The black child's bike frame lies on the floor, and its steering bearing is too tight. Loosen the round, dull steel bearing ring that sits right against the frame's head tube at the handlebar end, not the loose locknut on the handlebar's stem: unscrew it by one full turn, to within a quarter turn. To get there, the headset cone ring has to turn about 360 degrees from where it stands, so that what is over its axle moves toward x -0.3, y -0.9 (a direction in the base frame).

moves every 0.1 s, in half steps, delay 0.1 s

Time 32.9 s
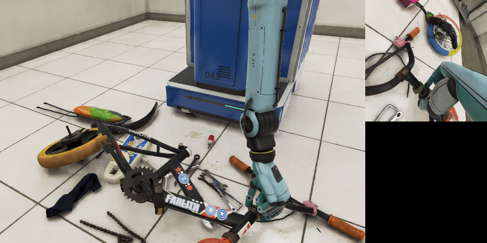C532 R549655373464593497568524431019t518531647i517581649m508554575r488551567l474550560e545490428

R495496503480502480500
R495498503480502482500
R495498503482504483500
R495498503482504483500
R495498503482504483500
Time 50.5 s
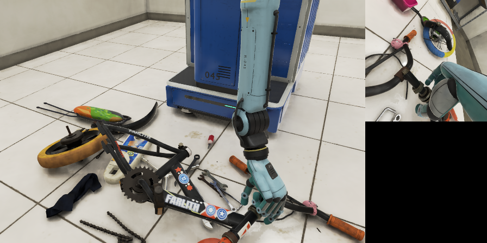C532 R548655373467594493569519430037t518518648i518593649m508552588r488548578l474546571e543489425

R506500493526496526500
R507502496526496526500
R509502498527496524500
R505500497527496524500e532542529
R505502495526496526500e532538502
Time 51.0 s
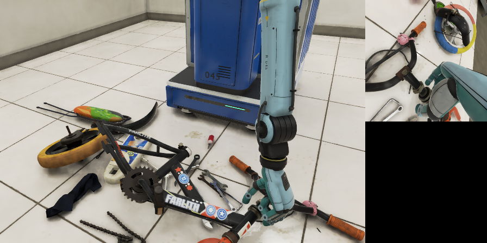C532 R549655373449585513564548440037t518518648i518593649m508552588r488548578l474546571e552495432

R503502495526496526500
R505504495526496528500
R503504495524496525500
R505506497524496525500
R505504497524496525500
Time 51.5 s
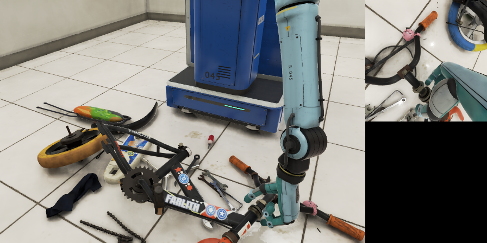C532 R549655373434571525555568452037t518518648i518593649m508552588r488548578l474546571e558503430

R504504499524496525500
R504504499521496522500
R503502497516498517500
R503502497511498511500
R501502498508498508500
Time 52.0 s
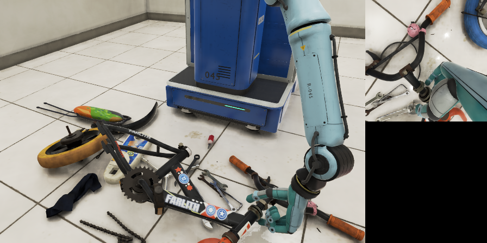C532 R549655373423554535544584467037t518518648i518593649m508552588r488548578l474546571e563517430

R500500500
R500500500
hold
hold
Rt500501500i500499500
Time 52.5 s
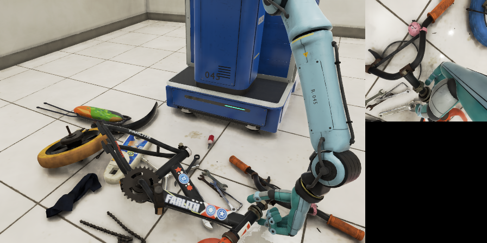C532 R549655372421550536541586470037t518518648i518593649m508552588r488548578l474546571e564521431

Rt500504500i500495500
Rt500508500i500492500
Rt500510500i500490500
Rt500511500i500490500
Rt500510500i500494500m499500501
Rt500501499i500494498
